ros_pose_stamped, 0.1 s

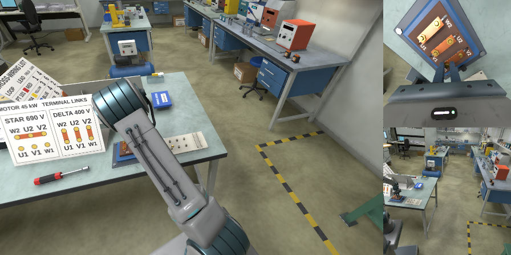R 631 27 70, 0 0 -100, 65 -76 0, 13. Base. Camera -5 108 722, 63 -38 -68, -51 -86 0
pose: {position: {x: 0.6314, y: 0.0273, z: 0.0705}, orientation: {x: 0.937, y: 0.349, z: 0.000, w: 0.000}}
gripper: {position: 0.0128}
base: {forward: 0.0000, left: 0.0000, turn_left: 0.000}

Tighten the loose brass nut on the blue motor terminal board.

pose: {position: {x: 0.6316, y: 0.0275, z: 0.0694}, orientation: {x: 0.948, y: 0.317, z: 0.000, w: 0.000}}
gripper: {position: 0.0072}
